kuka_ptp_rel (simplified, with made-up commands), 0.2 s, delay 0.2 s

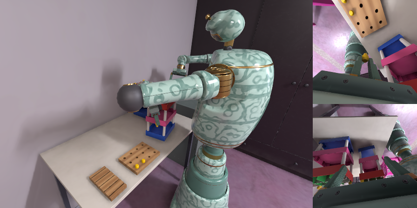R joints 86 82 -88 102 -90 90 -103, 398 -371 303, -1 50 -87, -100 -2 0, 110. L joints 87 48 -102 123 -113 86 84, 316 153 222, -23 -17 -96, 58 -81 0, 19. Torso joints 401. Base. Camera 4 827 679, 39 -82 -42, -89 -45 4

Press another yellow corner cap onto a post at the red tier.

L: PTP_REL {A1 3.11, A2 -4.94, A3 3.89, A4 -0.94, A5 2.72, A6 3.22, A7 4.51}
L: GRIP(0.4)
